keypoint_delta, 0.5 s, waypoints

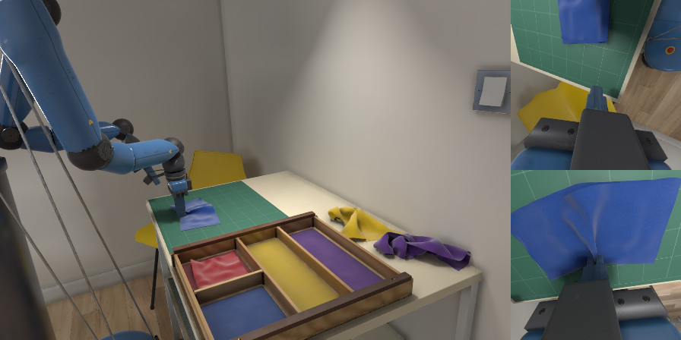R -283 477 1069, 0 100 0, 40 0 -92, 4. L -398 408 1217, 35 92 15, -85 38 -37, 0. Base. Camera 1286, -2 31 95, 100 7 0

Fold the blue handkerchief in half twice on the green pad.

R499499499499499503502499495 L499501500502498500502498500
